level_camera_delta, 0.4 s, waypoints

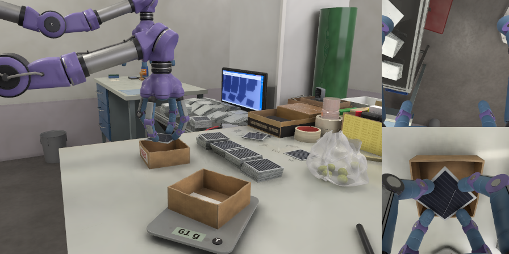R -87 274 945, -1 100 0, 91 1 -40, 60, tips 0 -38 179, 41 0 180, 0 41 180, -42 0 179. L -192 101 1485, 0 100 0, -2 0 -100, 195, tips 0 110 179, 110 0 179, 0 -110 179, -110 0 179. Camera 361, 0 26 96, 100 0 0

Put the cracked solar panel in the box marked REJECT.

R501509500500499498485t500514495i479500491m500480491r520500492 L500500500500500500500
